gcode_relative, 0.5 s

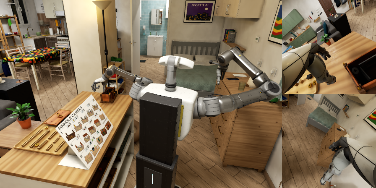R 546 -238 327, 0 0 -100, 100 0 0, 104, tips 9 -10 133, 25 112 135, 7 113 135, -11 113 131. L 284 734 152, 0 9 -100, 34 -94 -8, 70, tips 12 -8 134, 25 -95 136, 7 -94 135, -11 -44 71. Base. Camera -877 -262 808, 81 40 -42, 44 -90 0

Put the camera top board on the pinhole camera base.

T1 G91 G1 X0.1 Y0.4 Z0.0
T2 G91 G1 X-114.4 Y37.1 Z-0.2 A1.9 B1.3 C-1.6 S64.2
T2 M100 (thumb) -0.1 -2.1 0.0
T2 M100 (index) 0.1 3.2 0.1
T2 M100 (middle) 0.0 1.0 0.0
